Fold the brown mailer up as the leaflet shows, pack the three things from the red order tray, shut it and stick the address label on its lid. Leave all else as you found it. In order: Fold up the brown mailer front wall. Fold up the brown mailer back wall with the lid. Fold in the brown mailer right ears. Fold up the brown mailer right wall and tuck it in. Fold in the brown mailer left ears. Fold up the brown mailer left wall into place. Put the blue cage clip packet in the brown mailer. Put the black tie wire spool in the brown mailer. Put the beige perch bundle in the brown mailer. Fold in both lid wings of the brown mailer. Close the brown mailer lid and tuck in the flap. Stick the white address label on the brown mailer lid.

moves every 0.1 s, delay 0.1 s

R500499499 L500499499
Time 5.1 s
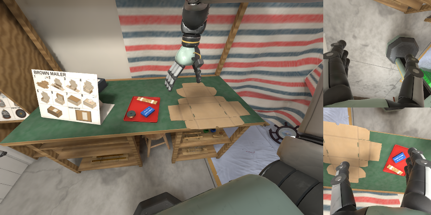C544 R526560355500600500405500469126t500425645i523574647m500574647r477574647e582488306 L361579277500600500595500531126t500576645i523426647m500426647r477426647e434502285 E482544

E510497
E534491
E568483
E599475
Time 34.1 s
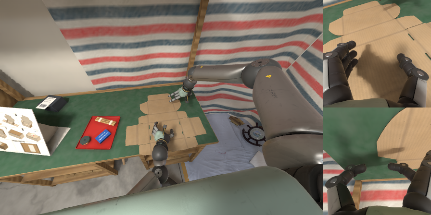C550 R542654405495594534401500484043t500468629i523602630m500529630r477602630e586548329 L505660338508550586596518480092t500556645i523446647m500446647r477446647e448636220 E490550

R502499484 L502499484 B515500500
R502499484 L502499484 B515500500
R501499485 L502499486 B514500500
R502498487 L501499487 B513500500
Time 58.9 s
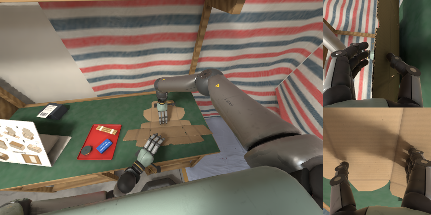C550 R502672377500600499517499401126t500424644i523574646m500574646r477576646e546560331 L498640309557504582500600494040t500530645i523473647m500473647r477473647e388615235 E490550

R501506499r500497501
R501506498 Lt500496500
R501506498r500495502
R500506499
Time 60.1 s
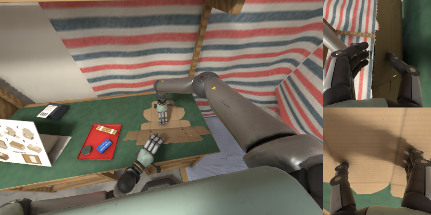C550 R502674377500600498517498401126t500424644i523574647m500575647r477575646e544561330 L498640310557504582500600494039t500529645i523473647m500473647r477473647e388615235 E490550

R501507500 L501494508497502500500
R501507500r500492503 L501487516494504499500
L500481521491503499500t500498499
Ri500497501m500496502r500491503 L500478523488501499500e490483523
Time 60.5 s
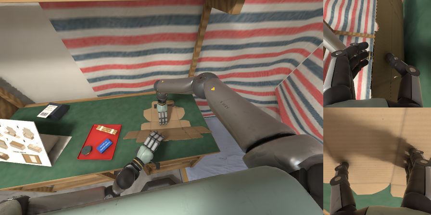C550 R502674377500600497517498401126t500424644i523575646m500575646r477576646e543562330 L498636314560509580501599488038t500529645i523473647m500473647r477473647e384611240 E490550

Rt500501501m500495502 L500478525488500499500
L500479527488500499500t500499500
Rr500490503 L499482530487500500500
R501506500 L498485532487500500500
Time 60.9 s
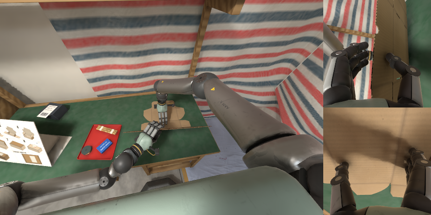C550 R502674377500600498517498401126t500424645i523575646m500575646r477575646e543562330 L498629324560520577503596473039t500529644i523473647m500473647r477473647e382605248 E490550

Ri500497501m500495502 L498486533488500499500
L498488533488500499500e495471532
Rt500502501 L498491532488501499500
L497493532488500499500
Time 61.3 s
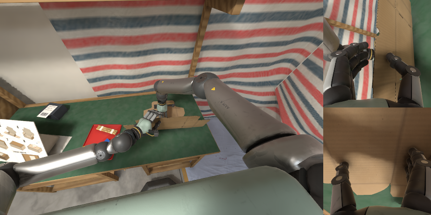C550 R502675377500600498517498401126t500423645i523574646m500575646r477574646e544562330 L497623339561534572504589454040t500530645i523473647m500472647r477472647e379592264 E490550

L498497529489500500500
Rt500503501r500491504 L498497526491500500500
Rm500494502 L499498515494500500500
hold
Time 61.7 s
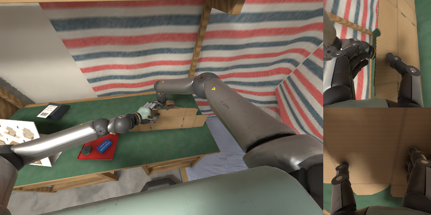C550 R502675377500600499517499401126t500424645i523574646m500575646r477574646e544562330 L495622351561544566505581442039t500529645i523472647m500472647r477472647e381586271 E490550

Ri500496501
Lt500499500
Rt500503501i500496502
hold
Ri500497502m500495502 L501501501
Rr500491503
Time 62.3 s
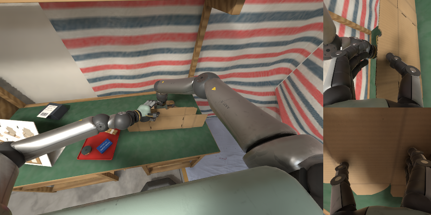C550 R502675377500600499517499401126t500424645i523574647m500574647r477574647e544562330 L495622351561545566505580441040t500530645i523472647m500472647r477472647e381586272 E490550

Rt500503501i500497501
Rr500491502
Rt500504501m500496502
hold
L499500502
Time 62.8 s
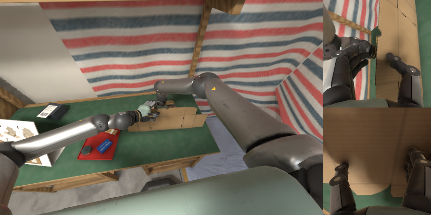C550 R502675377500600499517499401126t500424644i523574647m500574647r477573647e544562330 L495622351561545565505580441039t500529645i523472647m500472647r477472647e381586271 E490550

L495500505498500500500
Rt500503502i500497501m500496501 L492500508497500500500
Rr500493502 L491500509497500500500
Rt500504502r500494502 L490501510496500500500
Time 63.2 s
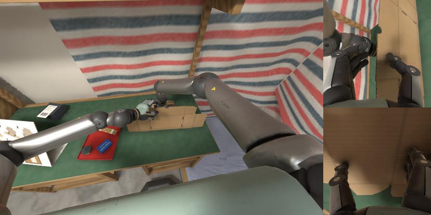C550 R502675377500600499517499401126t500424645i523574647m500573647r477572647e544562330 L492622354561547564505578438039t500529645i523472647m500472647r477472647e380584272 E490550

Rt500504502 L487502513495500499500
L488502514495500499500
Rr500495503 L492501514495500500500
L496501510t500500501
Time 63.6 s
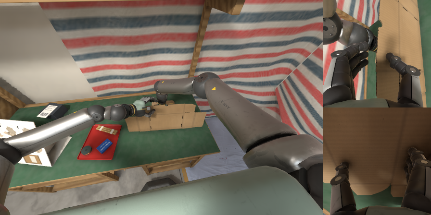C550 R502675377500600499517499401126t500425645i523574647m500574647r477573647e544562330 L487623360562551560506573432039t500529645i523472647m500472647r477472647e380582273 E490550

L499500505498500500500e501495505
Rr500495502 L501499497501500500500
L502498489504500501500t500500499
Rt500502501m500497501 L503498482505500501500
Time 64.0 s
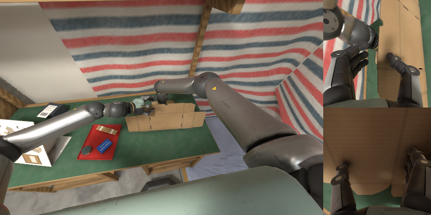C550 R502675377500600499517499401126t500425645i523574647m500573647r477573647e545562330 L487623359562550561506574433040t500530646i523472647m500472647r477472647e379581273 E490550

Rr500496501 L502497481506500501500
Ri500498501 L501498482507500501500
L501499482507500500500
L502500482506500500500
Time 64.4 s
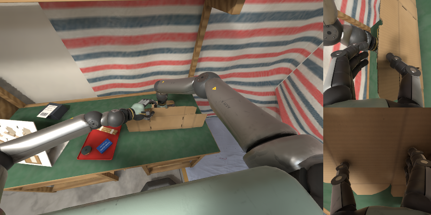C550 R502675377500600500517500401126t500425645i523574647m500573647r477573647e545562330 L487622351561545565505580440040t500530645i523472647m500472647r477472647e376584266 E490550

Rt500502501m500498501r500497501 L501500483506500501500
L501501483506500501500
L502502482506500500500e496506487
L503502482506500500500t500500501
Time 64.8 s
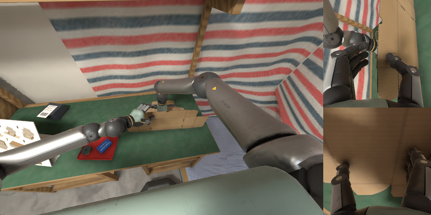C550 R502675377500600500517500401126t500425645i523574647m500574647r477573647e545562330 L487622344561540569504585447040t500530644i523472647m500472647r477472647e374586260 E490550

Rt500501500r500497501 L504502483507500500500
L503502487505500500500
Ri500497501
Rr500498501 L501500499501500500500
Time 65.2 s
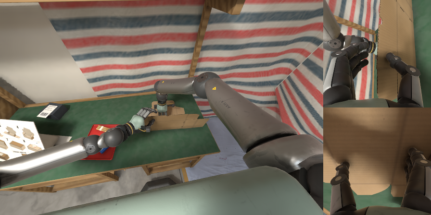C550 R502675377500600500517500401126t500425645i523574647m500574647r477573647e545562330 L488623338561535571504588453040t500530645i523472647m500472647r477472647e374589256 E490550

hold
hold
Rt500501501 L502501492
Rm500498501 L503503485t500499499
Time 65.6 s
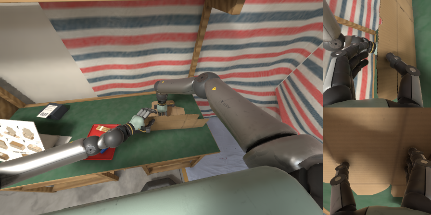C550 R502675377500600500517500401126t500425645i523574646m500574647r477574647e544562330 L488623337561535571504588454040t500530645i523472647m500472647r477472647e373590255 E490550

Rr500498501 L503503482
L503503482
L502503482
Rt500501500 L502504482
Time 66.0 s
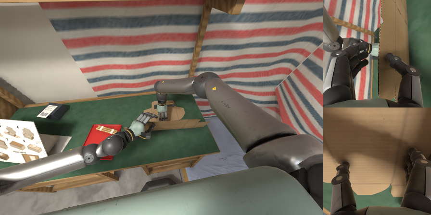C550 R502675377500600500517500401126t500425645i523574647m500574647r477574647e545562330 L489624329561535571504589454039t500529645i523472647m500472647r477472647e373592251 E490550

Rt500500499 L502504483
L502503485
L502502490
Rr500499500
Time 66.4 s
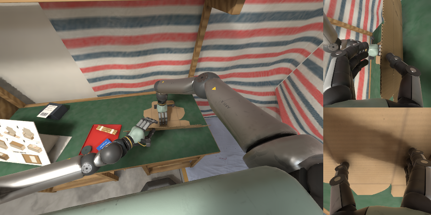C550 R502675377500600499517499401126t500424644i523574647m500574647r477574647e544562330 L490626323561535571504589454039t500529645i523472647m500472647r477472647e373594247 E490550

Rt500500501
hold
L501500499501500500500t500502500i500498500m500498500r500498500
L502501493506500501500t500507500i500494500m500494500r500494500e502505495
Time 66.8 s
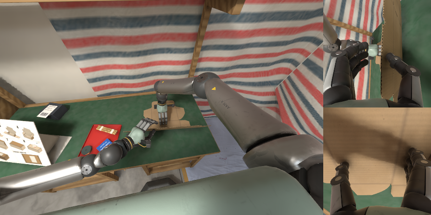C550 R502675377500600500517500401126t500424645i523574647m500574647r477573647e544562330 L490626323561534572504589454040t500530645i523472647m500472647r477472647e373594246 E490550

L502503488511500501500t500510500i500491500m500491500r500491500
L502504486511500501500t500511500i500489500m500489500r500489500
L502505487509500501500t500511500i500489500m500489500r500489500
L502504489508500501500t500507500
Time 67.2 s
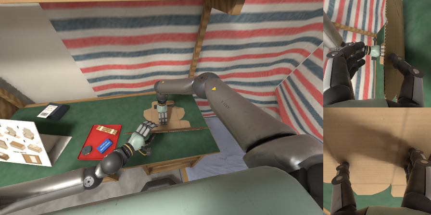C550 R502675377500600500517500401126t500424645i523574647m500574647r477574647e544562331 L490628318561524576502595467062t500540645i523461647m500461647r477461647e374599241 E490550

L502504489508500501500
L502505489508500500500
Rm500499500 L502506489509500500500
L502507488509500501500
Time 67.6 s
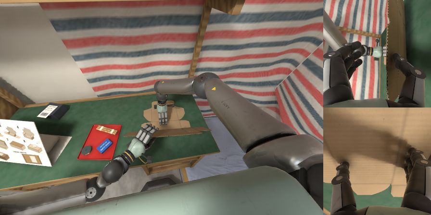C550 R502675377500600500517500401126t500424645i523574647m500574647r477574647e544562330 L491630313561515578502598480069t500544645i523457647m500457647r477457647e376603236 E490550

Rr500500501 L502507488508500501500
Rt500500499 L502506489506500500500
L501506491505499500500
L501506492505499501500
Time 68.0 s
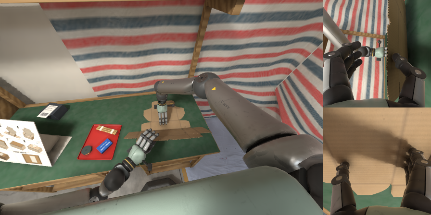C550 R502675377500600500517500401126t500425645i523574646m500574646r477574647e544562330 L491632309560508580501599489069t500544645i523457647m500457647r477457647e378606232 E490550

Rr500499500 L502506492504500501500
L502504495503500500500
hold
Rm500499501 L501500500500500500500
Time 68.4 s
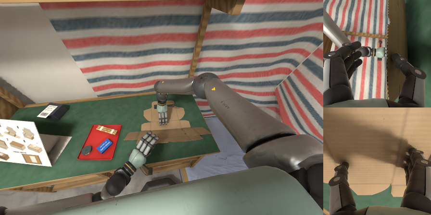C550 R502675377500600499517499401126t500424644i523574646m500574646r477574647e544562330 L491634307560505580500600494069t500544645i523457647m500457647r477457647e379607231 E490550

Rt500501501
L501500499
L501503496502500500500
L501507492504500500500
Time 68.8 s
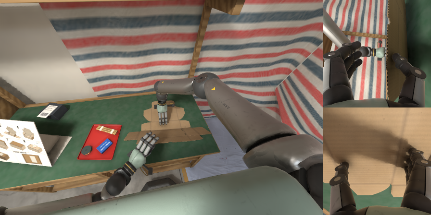C550 R502675377500600499517499401126t500424645i523574646m500574647r477574647e544562330 L491635306560504580500600495069t500544645i523457647m500457647r477457647e380607230 E490550

Rm500498501 L502509491504500501500
Rr500499500 L502510491504500501500
Rt500501501i500497502 L502512492503500500500
L503513492e504505500
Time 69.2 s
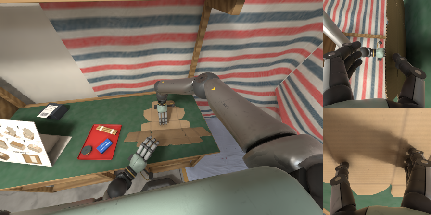C550 R502675377500600499517499401126t500424645i523574647m500574647r477574647e544562330 L491639302560500580500600500069t500544645i523457647m500457647r477457647e382610228 E490550

L503513491
L502513491
L501515492
Ri500497501 L501515493
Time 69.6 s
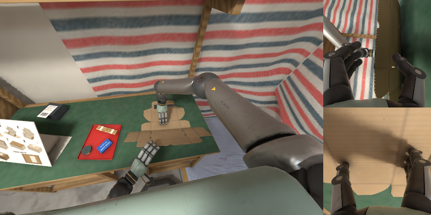C550 R502675377500600500517500401126t500424645i523574647m500574647r477574646e544562331 L492645299560500580500600501069t500544645i523457647m500457647r477457647e384612227 E490550

Rm500499500 L501515493
Ri500498500 L501514493
L501509496
Rr500500501
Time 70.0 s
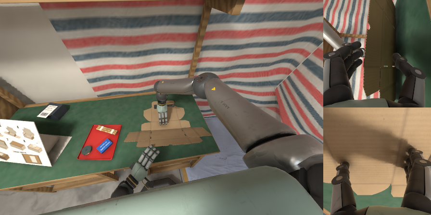C550 R502675378500600500517500401126t500424645i523574647m500574647r477574646e544562331 L492651296560499580500600501069t500544645i523457647m500457647r477457647e385614226 E490550

Rr500500501
Rr500499500
Ri500497501r500499500
Rt500500499
hold
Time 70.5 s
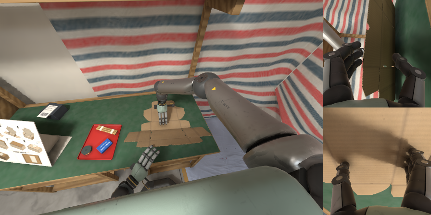C550 R502675378500600500517500401126t500424645i523574646m500574646r477574646e544562331 L492651296560500580500600501069t500544645i523457647m500457647r477457647e385614226 E490550

hold
hold
hold
Rt500501501m500498501
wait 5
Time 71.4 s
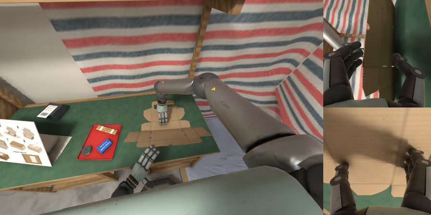C550 R502675377500600500517500401126t500424645i523574647m500574647r477574646e544562330 L492651296560500580500600501069t500544645i523457647m500457647r477457647e385614226 E490550

Rt500502501r500499500
hold
hold
Ri500497502
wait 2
Rr500498501
Ri500497501
R501503498 L501500499t500498500i500502500m500502500r500502500
R501495498501498500500m500497501 L503501496t500495500i500505500m500505500r500505500
R501486498501496500500 L505502492
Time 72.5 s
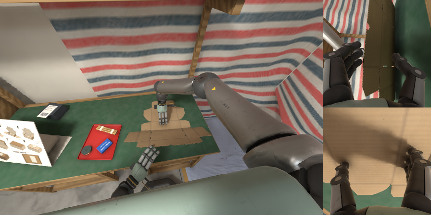C550 R502674377500600500518500402126t500424645i523573647m500573647r477573647e545561330 L492651296560500580500600500067t500543645i523459647m500459647r477459647e386614225 E490550

R500479498501495501500t500501501i500499500m500499500r500500501 L506503490500499500500t500495500i500505500m500505500r500505500
R501477497501494501500t500499500i500502499m500502499r500501500 L506503489t500495500i500505500m500505500r500505500
R502483492500490500500 L507503489500498500500t500495500i500505500m500505500r500505500
R503489488500486500500 L507503490t500495500i500505500m500505500r500505500
